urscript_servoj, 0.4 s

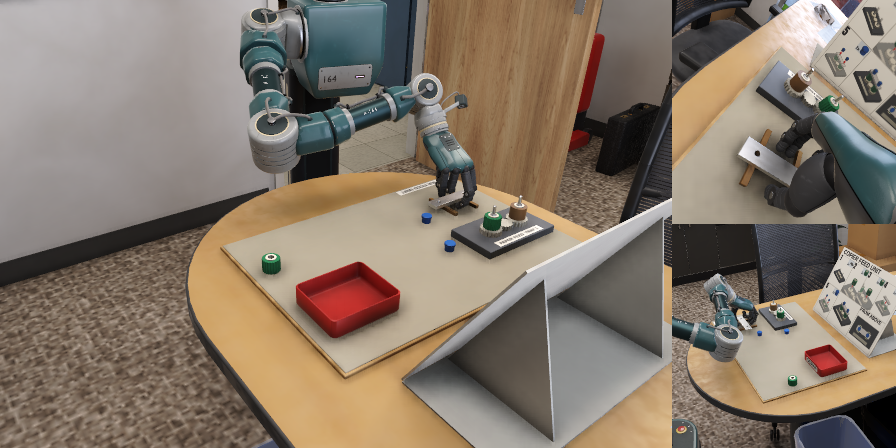R joints 66 12 -81 112 33 -94 75, 454 138 27, 0 0 -100, 96 27 0, 42, tips 15 18 124, 23 74 125, 7 75 125, -10 42 59, -21 39 53. Torso joints 530. Base. Camera 1387 -448 566, -82 29 -49, 32 95 1
servoj([1.1548, 0.2152, -1.4076, 1.9634, 0.5743, -1.6408, 1.3136])
rq_move(144)
set_thumb([0.015, 0.018, 0.124])
set_index([0.023, 0.074, 0.125])
set_middle([0.007, 0.075, 0.125])
set_ring([-0.010, 0.042, 0.059])
set_little([-0.021, 0.039, 0.053])
set_torso([0.530])
set_base([0.000, 0.000, 0.0000])

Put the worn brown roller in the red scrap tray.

servoj([1.1589, 0.2142, -1.4025, 1.9653, 0.5798, -1.6459, 1.3122])
rq_move(134)
set_thumb([0.015, 0.016, 0.124])
set_index([0.023, 0.077, 0.125])
set_middle([0.007, 0.077, 0.125])
set_ring([-0.010, 0.040, 0.065])
set_little([-0.021, 0.039, 0.058])
set_base([0.000, 0.000, 0.0001])
